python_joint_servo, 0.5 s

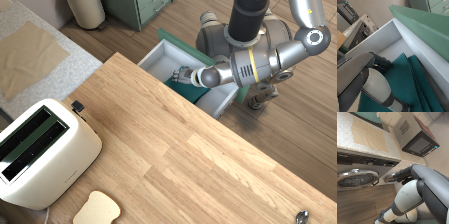R joints 108 23 -92 110 -119 87 -91, 550 23 1115, 1 0 -100, 100 0 1, 81, tips 13 -10 103, 18 89 104, 3 89 105, -11 90 102, -24 88 86. L joints -20 60 4 96 102 -44 -59, 382 396 787, -3 -16 -99, -78 62 -8, 81, tips 13 7 103, 18 -89 104, 4 -90 105, -11 -90 102, -24 -88 86. Torso joints 265. Camera 481 965 1696, -1 -43 -90, -99 9 -4
right.servo_j([1.877, 0.396, -1.601, 1.921, -2.070, 1.524, -1.597])
right.gripper.move(0.081)
right.move_thumb(0.013, -0.010, 0.103)
right.move_index(0.018, 0.089, 0.104)
right.move_middle(0.003, 0.089, 0.105)
right.move_ring(-0.011, 0.090, 0.102)
right.move_little(-0.024, 0.088, 0.086)
left.servo_j([-0.358, 1.049, 0.066, 1.670, 1.786, -0.762, -1.029])
left.gripper.move(0.081)
left.move_thumb(0.013, 0.007, 0.103)
left.move_index(0.018, -0.089, 0.104)
left.move_middle(0.004, -0.090, 0.105)
left.move_ring(-0.011, -0.090, 0.102)
left.move_little(-0.024, -0.088, 0.086)
torso.move(0.265)

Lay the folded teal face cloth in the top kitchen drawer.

left.servo_j([-0.394, 1.048, 0.086, 1.692, 1.773, -0.727, -0.993])
left.move_thumb(0.013, 0.006, 0.103)
left.move_index(0.018, -0.089, 0.105)
